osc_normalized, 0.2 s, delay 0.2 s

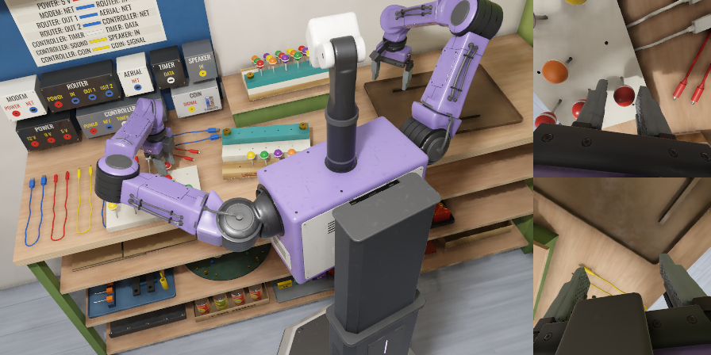R 441 -439 171, 0 0 -100, -90 -44 0, 94. L 569 294 78, 0 0 -100, 68 -73 0, 38. Base. Camera -591 426 1159, 64 -25 -73, -46 -89 -9

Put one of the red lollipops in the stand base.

[0.000, 0.000, 0.000, 0.000, 0.000, 0.000, -1.00, 0.000, 0.000, 0.000, 0.000, 0.000, 0.000, 0.18, 0.000, 0.000, 0.000]
